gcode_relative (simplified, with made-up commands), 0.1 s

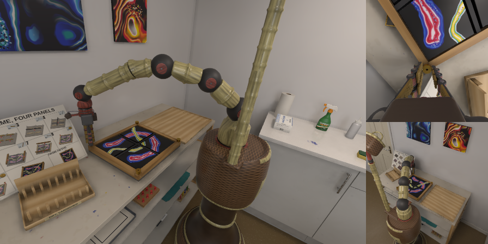R 708 411 935, 0 0 -100, -87 49 0, 24. Base. Camera -106 883 1515, 41 -79 -45, -86 -51 10

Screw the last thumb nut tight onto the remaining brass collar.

G91 G1 X0.7 Y0.4 Z0.2 A-0.1 B-0.2 C-1.3 S39.1
